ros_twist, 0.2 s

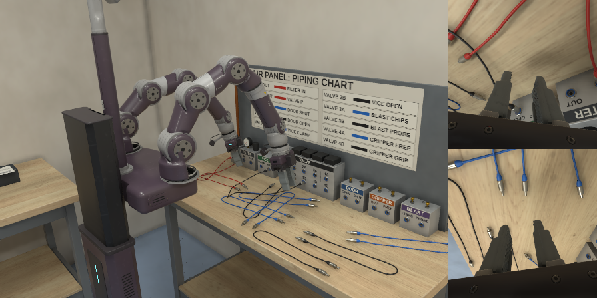R 433 -332 144, 5 -24 -97, 98 20 0, 32. L 569 94 82, 19 -21 -96, 74 67 0, 32. Base. Camera -624 -1283 802, 59 73 -34, 76 -64 -6

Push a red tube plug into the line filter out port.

right_twist: {linear: {x: 0.000, y: 0.000, z: 0.000}, angular: {x: 0.00, y: 0.00, z: 0.00}}
right_gripper: {position: 0.032}
left_twist: {linear: {x: -0.093, y: -0.126, z: -0.012}, angular: {x: -0.01, y: 0.01, z: -1.31}}
left_gripper: {position: 0.032}
cmd_vel: {linear: {x: 0.000, y: 0.000}, angular: {z: 0.00}}
